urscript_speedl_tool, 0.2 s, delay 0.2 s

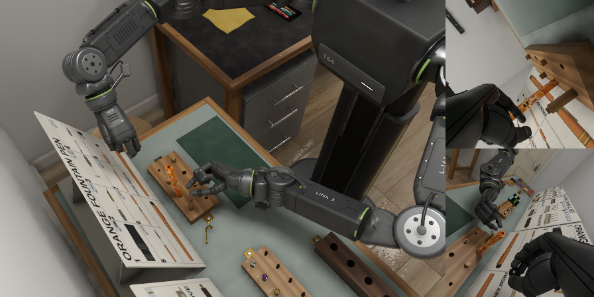R -204 723 517, 0 100 0, 58 0 -82, 9, tips 12 29 104, 20 50 105, 6 51 104, -8 36 47, -18 35 43. L -67 803 458, -89 15 -42, 43 1 -90, 1, tips 13 -30 104, 13 -50 104, 6 -37 60, -8 -34 54, -18 -33 49. Base. Camera 917, 0 81 58, 100 0 0

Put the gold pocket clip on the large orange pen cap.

speedl(in_tool([0.000, 0.000, 0.000, 0.00, 0.00, 0.00]), a=5) # right
rq_move(255) # right
set_thumb([0.000, 0.000, 0.000]) # right
set_index([0.000, 0.000, 0.000]) # right
set_middle([0.000, 0.000, 0.000]) # right
set_ring([0.000, 0.000, 0.000]) # right
set_little([0.000, 0.000, 0.000]) # right
speedl(in_tool([0.002, 0.054, -0.018, -0.48, 0.68, -0.55]), a=5) # left
rq_move(235) # left
set_thumb([0.000, 0.000, 0.000]) # left
set_index([0.001, -0.007, -0.001]) # left
set_middle([0.000, 0.000, 0.000]) # left
set_ring([0.000, 0.000, 0.000]) # left
set_little([0.000, 0.000, 0.000]) # left
set_base([0.000, 0.000, 0.00])
